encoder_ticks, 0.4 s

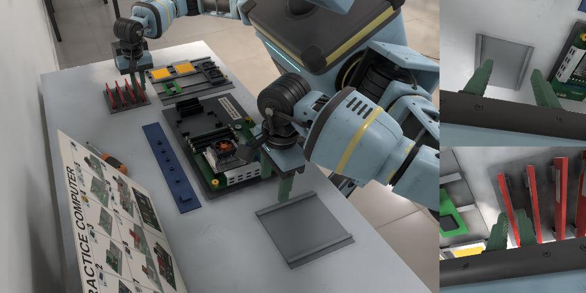R joints 102 68 -74 104 -97 90 -55, 489 -395 32, 0 0 -100, 100 0 0, 17. L joints 140 72 -90 134 107 -98 63, 361 302 171, 0 0 -100, 1 -100 0, 60. Torso joints 352. Base. Camera 659 735 732, -29 -69 -66, -92 40 -2
3208,2818,1211,3233,943,3077,1426,17,3637,2868,1020,3570,3261,929,2770,60,352,0,0,2048

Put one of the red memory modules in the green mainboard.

3208,2818,1210,3237,937,3077,1430,0,3637,2868,1020,3570,3261,929,2770,60,352,0,0,2048
